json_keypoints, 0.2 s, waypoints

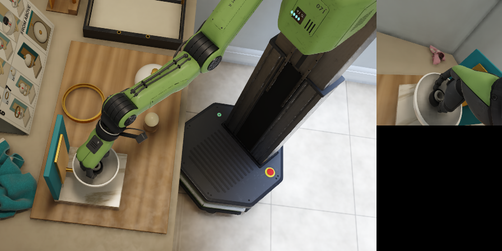R 663 -110 138, 0 0 -100, 99 11 0, 14, tips -1 26 125, 29 65 125, 6 45 69, -10 42 62. Base. Camera 864 253 1357, -37 -23 -90, -76 63 15
{"arm": {"points": [662.9, -109.5, 257.7, 646.1, -111.5, 137.7, 679.5, -107.7, 137.7], "thumb": [-0.5, 26.2, 124.5], "index": [29.5, 64.9, 125.3], "middle": [6.3, 44.7, 69.3], "ring": [-9.9, 41.8, 62.0]}, "base": [0.0, 0.0, 0.000]}

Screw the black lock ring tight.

{"arm": {"points": [662.8, -109.8, 257.7, 651.4, -111.1, 137.7, 674.0, -108.5, 137.7], "thumb": [12.5, 32.2, 123.5], "index": [21.5, 58.9, 123.3], "middle": [6.3, 44.7, 68.6], "ring": [-9.9, 41.8, 62.1]}}
